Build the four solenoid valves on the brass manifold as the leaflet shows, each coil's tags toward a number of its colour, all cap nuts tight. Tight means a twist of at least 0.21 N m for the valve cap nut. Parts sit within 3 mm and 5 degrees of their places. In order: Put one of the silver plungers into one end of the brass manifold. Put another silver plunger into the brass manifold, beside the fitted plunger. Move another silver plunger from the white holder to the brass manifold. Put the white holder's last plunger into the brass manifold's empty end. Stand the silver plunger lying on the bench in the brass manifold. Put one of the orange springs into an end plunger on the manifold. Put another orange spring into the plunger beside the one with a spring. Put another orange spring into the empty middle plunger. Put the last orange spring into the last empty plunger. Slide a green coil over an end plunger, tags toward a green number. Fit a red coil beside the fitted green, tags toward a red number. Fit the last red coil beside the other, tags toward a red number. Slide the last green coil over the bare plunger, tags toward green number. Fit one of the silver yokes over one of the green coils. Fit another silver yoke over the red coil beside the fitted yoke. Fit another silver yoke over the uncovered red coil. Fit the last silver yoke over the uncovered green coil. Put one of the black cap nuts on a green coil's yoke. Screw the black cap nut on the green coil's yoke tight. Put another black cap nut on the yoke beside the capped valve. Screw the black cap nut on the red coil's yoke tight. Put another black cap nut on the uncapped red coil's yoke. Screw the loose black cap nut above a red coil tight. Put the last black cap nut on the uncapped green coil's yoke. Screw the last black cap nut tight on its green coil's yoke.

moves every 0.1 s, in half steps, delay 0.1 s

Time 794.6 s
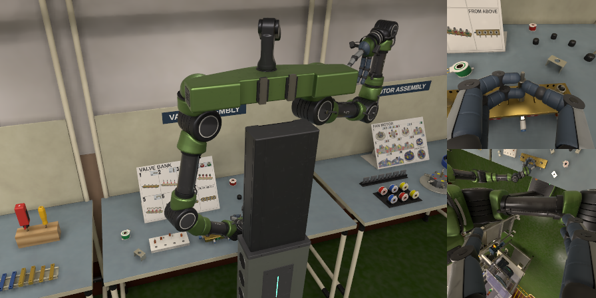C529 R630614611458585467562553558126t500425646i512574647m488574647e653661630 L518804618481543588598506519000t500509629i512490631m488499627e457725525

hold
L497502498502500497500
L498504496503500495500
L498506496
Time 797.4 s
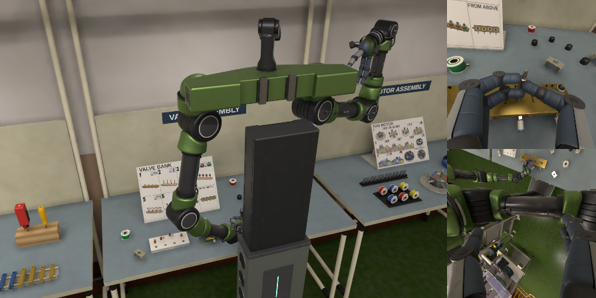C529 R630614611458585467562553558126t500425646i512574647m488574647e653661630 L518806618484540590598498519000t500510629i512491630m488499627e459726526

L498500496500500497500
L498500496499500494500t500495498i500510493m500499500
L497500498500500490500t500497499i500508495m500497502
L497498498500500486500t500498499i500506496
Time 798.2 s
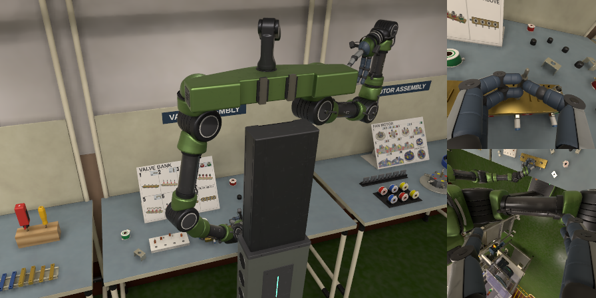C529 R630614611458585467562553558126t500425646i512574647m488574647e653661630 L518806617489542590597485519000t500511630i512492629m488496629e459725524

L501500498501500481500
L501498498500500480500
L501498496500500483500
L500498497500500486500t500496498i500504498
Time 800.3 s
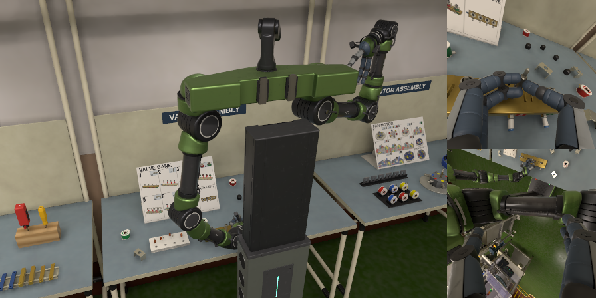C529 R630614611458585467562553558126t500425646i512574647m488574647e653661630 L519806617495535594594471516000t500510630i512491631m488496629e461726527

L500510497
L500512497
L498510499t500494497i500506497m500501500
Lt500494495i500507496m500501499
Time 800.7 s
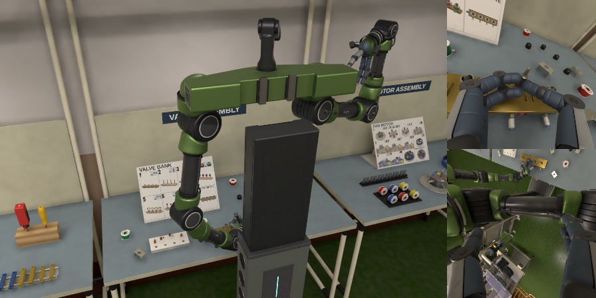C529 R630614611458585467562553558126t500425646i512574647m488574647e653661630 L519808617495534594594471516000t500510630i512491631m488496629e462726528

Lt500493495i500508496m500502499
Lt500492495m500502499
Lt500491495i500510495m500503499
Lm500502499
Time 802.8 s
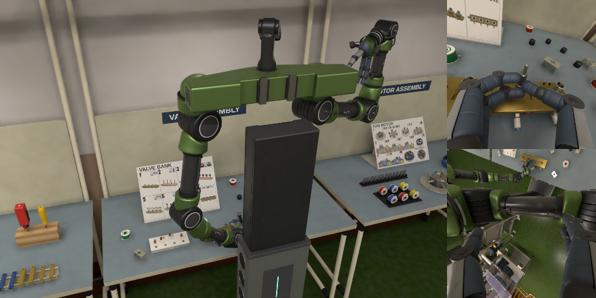C529 R630614611458585467562553558126t500425646i512574647m488574647e653661630 L518809617489538592597486517000t500509629i512490632m488499627e462726528

Lt500502500i500498500m500498500
L500500497t500503500i500497500m500497500
Lt500505500i500495500m500495500
Lt500503500i500498500m500493501
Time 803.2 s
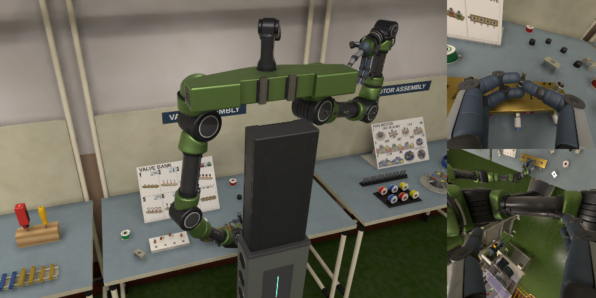C529 R630614611458585467562553558126t500425646i512574647m488574647e653661630 L518809617489538592597486517001t500511629i512488632m488497628e461726528

Li500500499m500493502
Lm500494502
hold
hold
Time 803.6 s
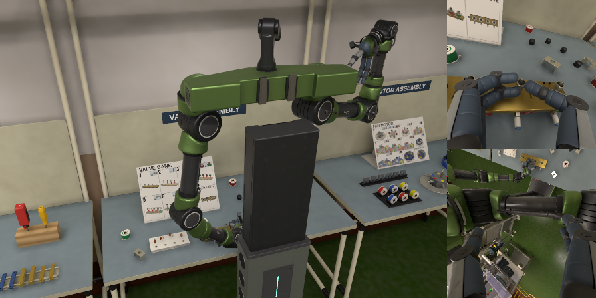C529 R630614611458585467562553558126t500425646i512574647m488574647e653661630 L518809617489538592597486517007t500513629i512487631m488490629e461726528

L498496499t500506501i500495500m500493501
L500494497
L500486497t500505500
L500478497
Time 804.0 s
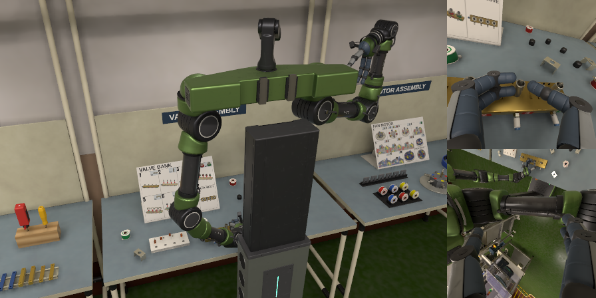C529 R630614611458585467562553558126t500425646i512574647m488574647e653661630 L519809617489538592597486517017t500518630i512483631m488484631e461726527

L498470499
L497470498500498497500
L492476501495486477500
L489484505488472455500
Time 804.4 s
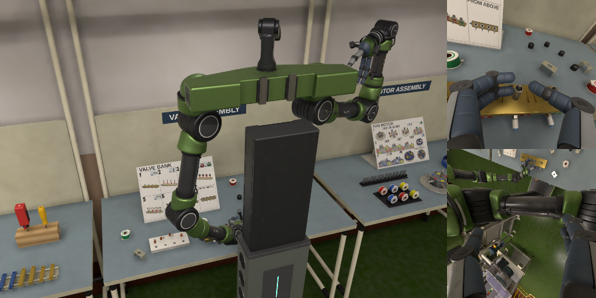C529 R630614611458585467562553558126t500425646i512574647m488574647e653661630 L518804617489538592597485518020t500519629i512482631m488482631e458725525

L488486506488464437500
L488484506490460431500
L489482502494458432500
L488480499497456432500
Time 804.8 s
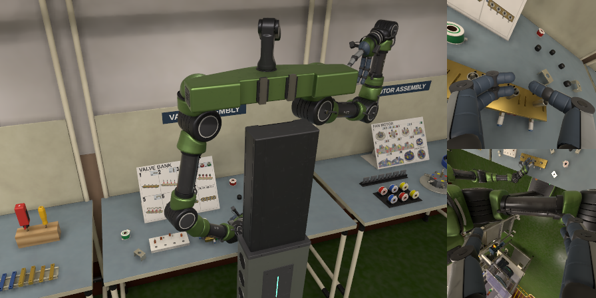C529 R630614611458585467562553558126t500425646i512574647m488574647e653661630 L516802618486550586579453540020t500519629i512482631m488482631e457725525

L487482498500456431500
L485486497500456431500
L486490495502456432500
L486494492504456432500
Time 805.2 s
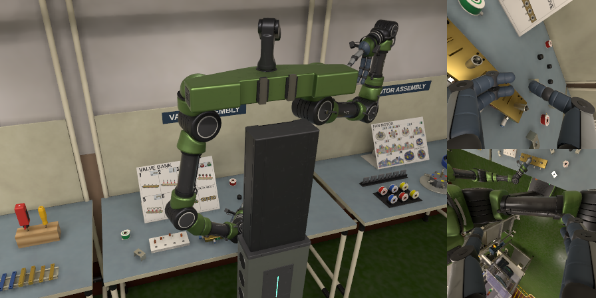C529 R630614611458585467562553558126t500425646i512574647m488574647e653661630 L514799618487557581540428557020t500519629i512482631m488482631e457725527

L486496492506456433500
L486498492508454434500
L489496495509454433500
L491496496510454434500
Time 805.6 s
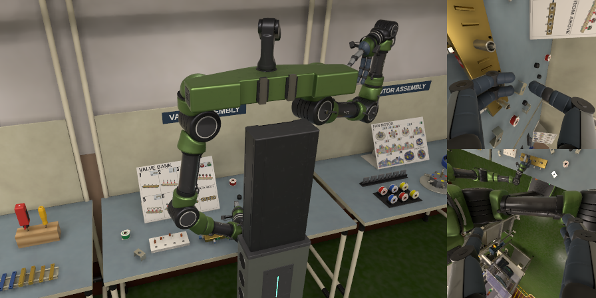C529 R630614611458585467562553558126t500425646i512574647m488574647e653661630 L512798617489559580491419558020t500519629i512482631m488482631e459726530

L492498497515454434500
L494498498517454436500
L496496499518452437500
L497496500517452438500
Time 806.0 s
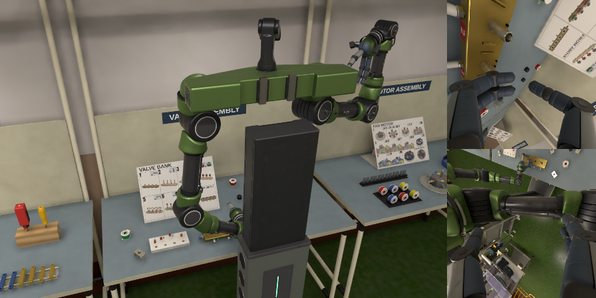C529 R630614611458585467562553558126t500425646i512574647m488574647e653661630 L511798617491556582444429542020t500519629i512482631m488482631e463727533

L497496500519450440500
L497496500519448440500
L499494502519448442500
L499494502519446442500
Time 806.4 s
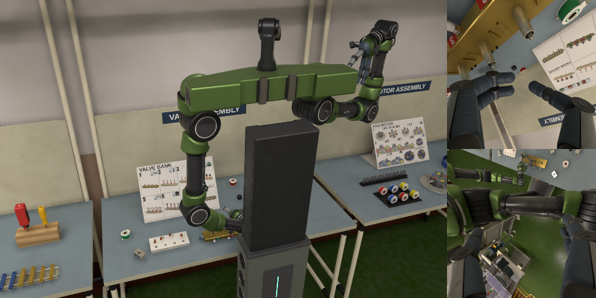C529 R630614611458585467562553558126t500425646i512574647m488574647e653661630 L510797617485551585412453513020t500519629i512482631m488482631e469728536

L499496502518444444500
L498498499518442444500
L501498498517442446500
L501498498517442446500
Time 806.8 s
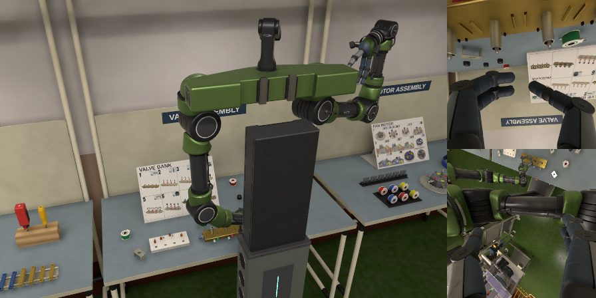C529 R630614611458585467562553558126t500425646i512574647m488574647e653661630 L510797618474548584404487477020t500519629i512482631m488482631e476728539

L503496500517442446500
L502498501517440448500
L503496502516438450500
L502496501516436450500
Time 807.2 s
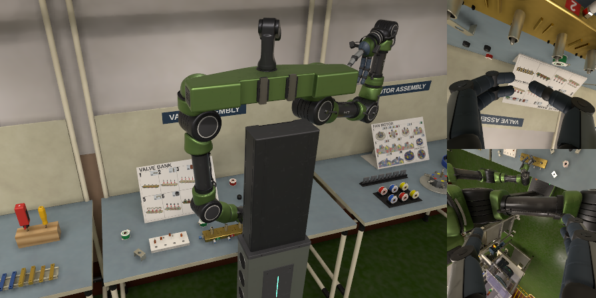C529 R630614611458585467562553558126t500425646i512574647m488574647e653661630 L510797618459551575423525441020t500519629i512482631m488482631e481728542

L503494502515436452500
L503494502514436453500
L504494501514434456500
L504494501514432456500
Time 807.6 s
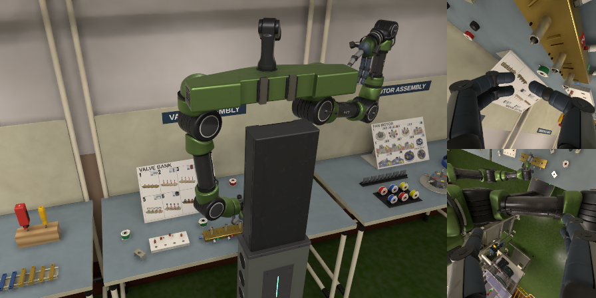C529 R630614611458585467562553558126t500425646i512574647m488574647e653661630 L511796618447558561462548421020t500519629i512482631m488482631e484728545

L506492499511432457500
L507494497510432458500
L507494497509432457500
L507496497507430459500
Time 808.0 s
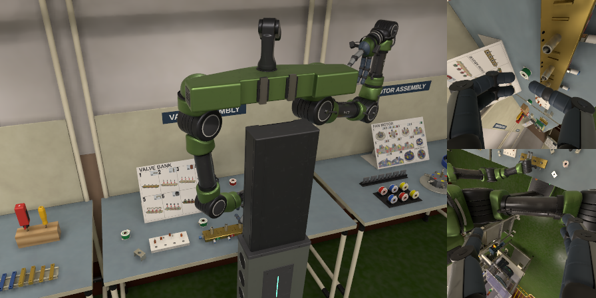C529 R630614611458585467562553558126t500425646i512574647m488574647e653661630 L512796618442568544505557418020t500519629i512482631m488482631e485728547

L507498497509430457500
L507500497509432457500
L504502498510432458500
L503504500510432458500
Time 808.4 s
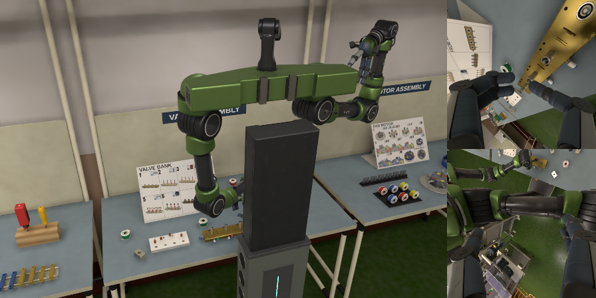C529 R630614611458585467562553558126t500425646i512574647m488574647e653661630 L514796618447581524552553434020t500519629i512482631m488482631e483728547

L503504500513432458500
L503504502513432458500
L502502501513432458500
L500500503513432458500
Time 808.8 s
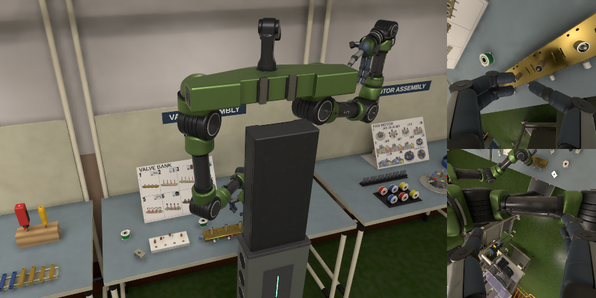C529 R630614611458585467562553558126t500425646i512574647m488574647e653661630 L515797618462592510586539467020t500519629i512482631m488482631e479728543

L502496501513432458500
L503490502510432458500
L510482497503434458500
L515478493495442459500
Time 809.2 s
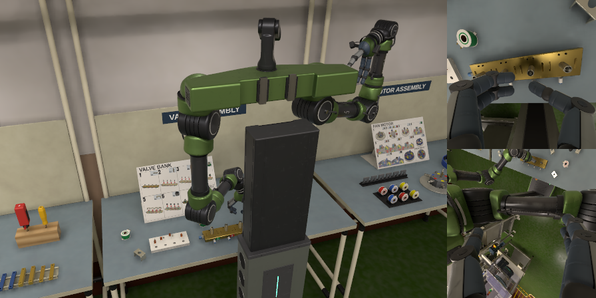C529 R630614611458585467562553558126t500425646i512574647m488574647e653661630 L516796618484599504598515509020t500519629i512482631m488482631e475728535

L512482494494462471500
hold
L502496497501494496500
hold
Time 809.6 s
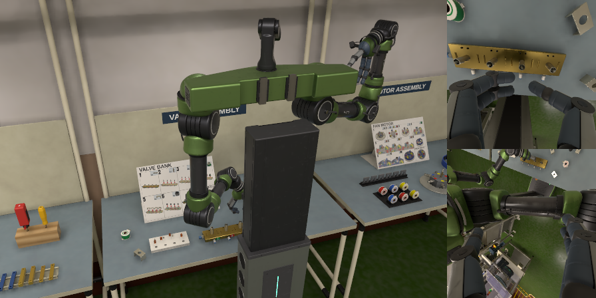C529 R630614611458585467562553558126t500425646i512574647m488574647e653661630 L518793618500600499595500530020t500519629i512482631m488482631e474728531

hold
Lm500499500
L497500498t500507507i500493506m500493506
Lt500524516i500476515m500476515
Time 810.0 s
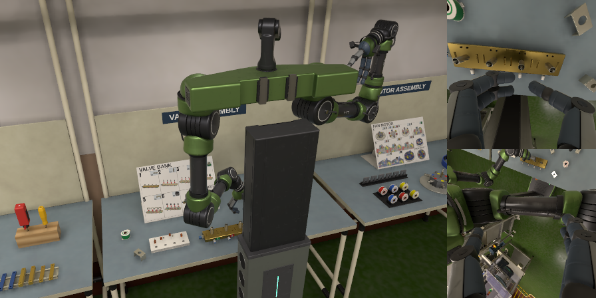C529 R630614611458585467562553558126t500425646i512574647m488574647e653661630 L519793618500600500595500531020t500519630i512482631m488482631e474728531

Lt500543517i500457516m500457517
Lt500544509i500453508m500453509
hold
Lt500515498i500484498m500484498
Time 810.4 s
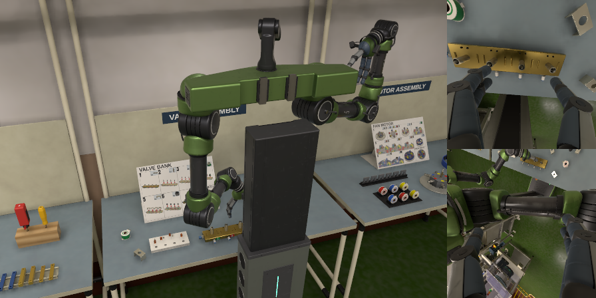C529 R630614611458585467562553558126t500425646i512574647m488574647e653661630 L518794618500600500595500531119t500568647i512432648m488431648e474728531

Lt500507498
Lm500498499
L495498497500498500500t500497500i500504500m500504500
L464494492500492500500t500488500i500512500m500512500
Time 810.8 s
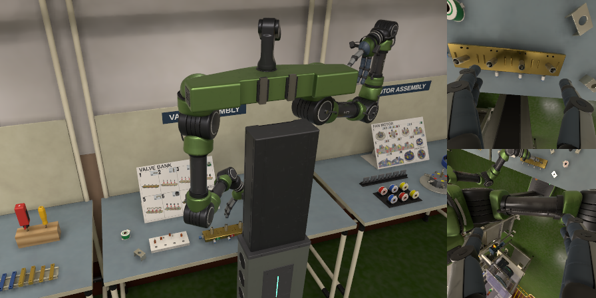C529 R630614611458585467562553558126t500425646i512574647m488574647e653661630 L518794618500600500595500531126t500574646i512427647m488427647e474728530

L429488486500482500500t500488500i500511500
L389490477500472500500t500490499i500511499m500510499
L364492470500462500500t500490499i500511499m500510499
L351496465500454500500t500489500i500511500m500510500
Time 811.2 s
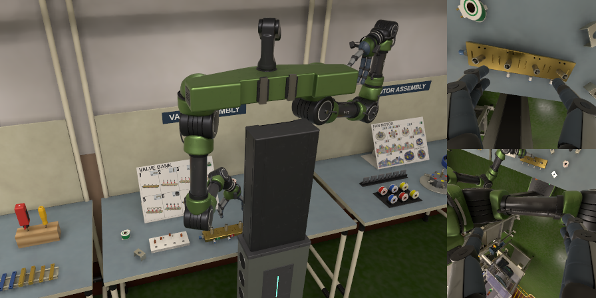C529 R630614611458585467562553558126t500425646i512574647m488574647e653661630 L505792615501600500591500542103t500560646i512441647m488440647e474727525

L346496464500448500500t500488500i500512500m500512500
L346496464500444500500t500487500i500513500m500512500
L348498465500442500500t500488500i500512500m500511500
L344502470499440502500t500488500i500512500m500512500
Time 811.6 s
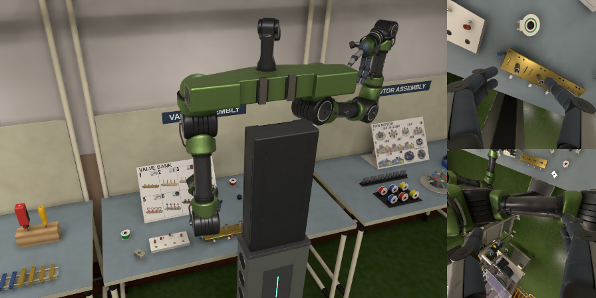C529 R630614610458585467562553558126t500425646i512574647m488574647e653661630 L478791610502600500573498568073t500546645i512456646m488454647e481725514

L343508472498438503500t500488500i500512500m500512500
L342508473497438505500t500488500i500512500m500512500
L344508470497438505500t500488500i500512500m500512500
L347512462501438506500t500488500i500512500m500512500
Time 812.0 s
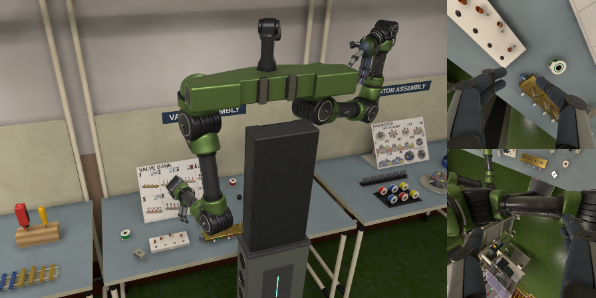C529 R630614611458585467562553558126t500425646i512574647m488574647e653661630 L448792605502600500539499592042t500529646i512471647m488469647e492725521

L354524457503440507500t500488500i500512500m500512500
L371552460501446506500t500495500i500505500m500511500
L392578469498454503500t500495500i500505500m500506500
L427590482497466500500t500499500i500501500m500501500
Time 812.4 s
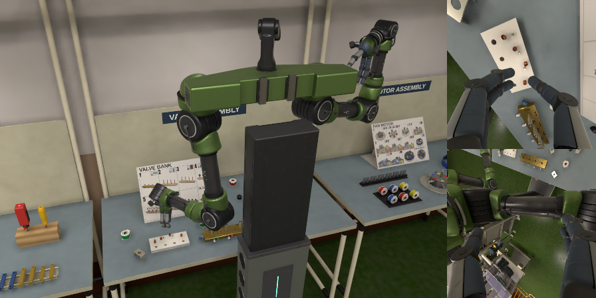C529 R630614611458585467562553558126t500425646i512574647m488574647e653661630 L427798599500600501509499600022t500520646i512481647m488481647e492726527

L456582493499476502500t500494499i500504499m500503499
L481556499499486502500t500498500i500503500m500502500
L494528498t500496499i500504499m500505499
Lt500501500i500501500m500501500
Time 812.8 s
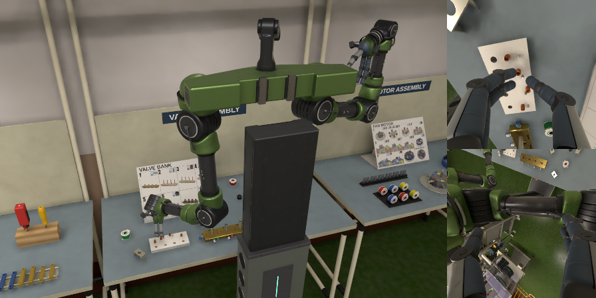C529 R630614611458585467562553558126t500425646i512574647m488574647e653661630 L419811598500600500495500600015t500516645i512484646m488484647e487728533

L500502497
hold
hold
hold
L499516494
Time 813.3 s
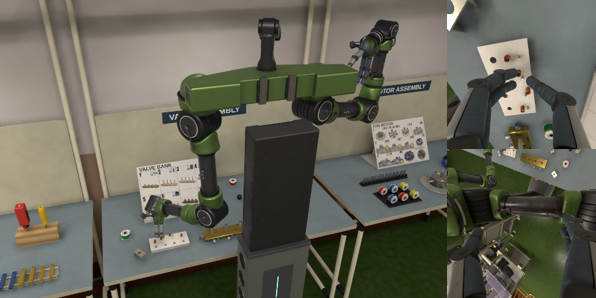C529 R630614611458585467562553558126t500425646i512574647m488574647e653661630 L419812598500600500495500600015t500517645i512485646m488485646e486728533

L499530492
L499530492
L498520496
hold
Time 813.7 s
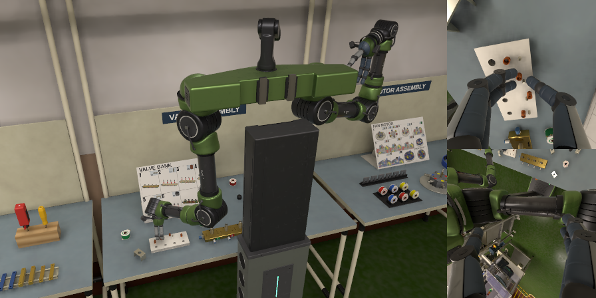C529 R630614611458585467562553558126t500425646i512574647m488574647e653661630 L419815597500600500495500600015t500517645i512485646m488485646e486728534

hold
hold
hold
Lt500496500i500504500m500505500
hold
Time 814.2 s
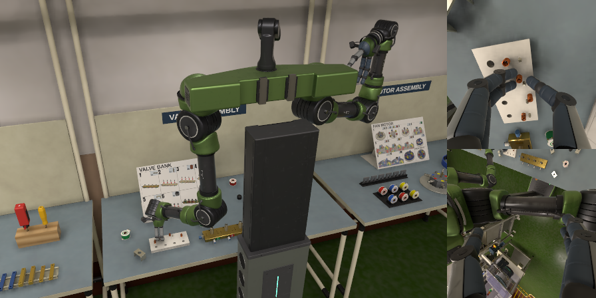C529 R630614611458585467562553558126t500425646i512574647m488574647e653661630 L419817597500600500495500600013t500516645i512485646m488486646e485728534

Lt500496500
Lt500496500i500504500m500505500
Lt500496500i500504500m500505500
Lt500496500i500504500m500505500
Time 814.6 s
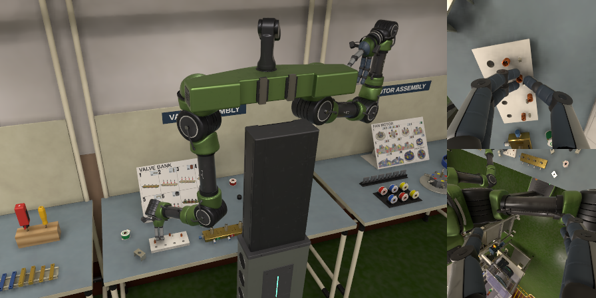C529 R630614611458585467562553558126t500425646i512574647m488574647e653661630 L419817597500600500495500600004t500511645i512490646m488491647e485728534

Lt500496500i500504500m500504500
Lt500501500i500504500
Lt500499499i500500499m500501499
Li500500499
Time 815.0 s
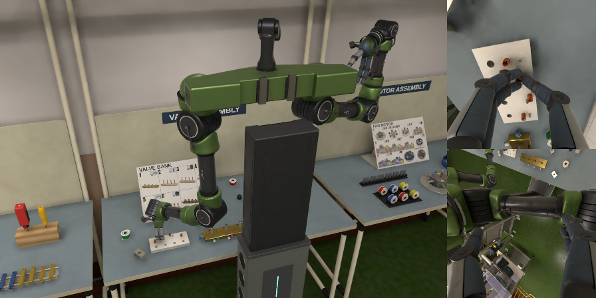C529 R630614611458585467562553558126t500425646i512574647m488574647e653661630 L419817597500600500495500600000t500510646i512493647m488494647e485728534

hold
hold
hold
L498488496t500498500m500501500
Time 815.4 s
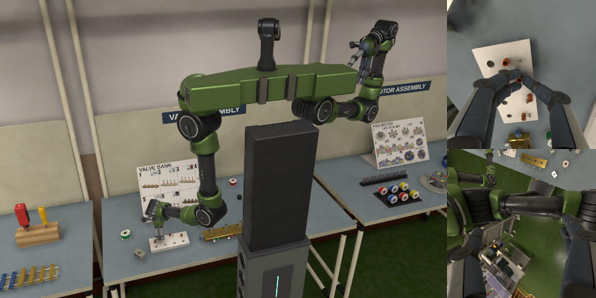C529 R630614611458585467562553558126t500425646i512574647m488574647e653661630 L419817597500600500495500600000t500510645i512492646m488494646e485728534

L500470497500502500500
L508444499500510497500
L526422501500520493500
L567420509500534490500m500502499
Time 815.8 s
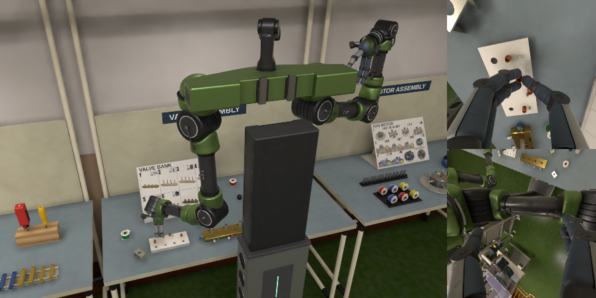C529 R630614611458585467562553558126t500425646i512574647m488574647e653661630 L420810597500600500498500600000t500509645i512491646m488493647e487728533

L608434513499546487500
L640458517497556483500
L652478518496562482500
L655492520494564481500
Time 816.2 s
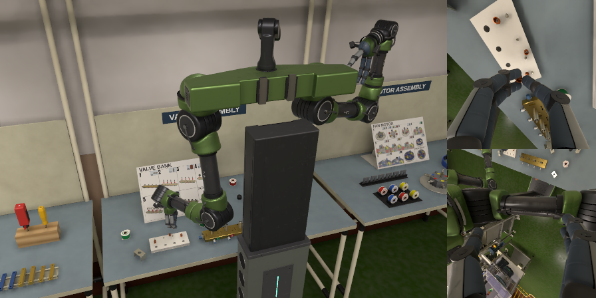C529 R630614611458585467562553558126t500425646i512574647m488574647e653661630 L443799600508600497531501595000t500509645i512491646m488494646e491726525

L657500521492564480500
L656500523493560483500
L651500522492554484500
L629504516494542488500
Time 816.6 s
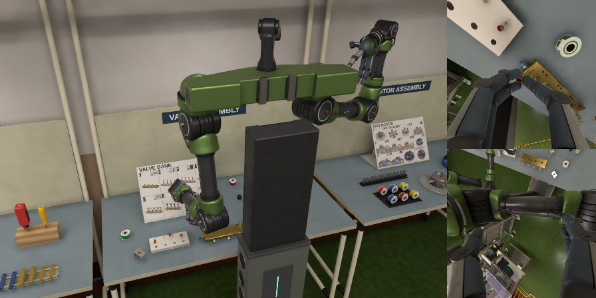C529 R630614611458585467562553558126t500425646i512574647m488574647e653661630 L467799604514598488560501580000t500509645i512491646m488494646e488726521

L597510508494528491500
L558512502497516493500
L526510499
hold
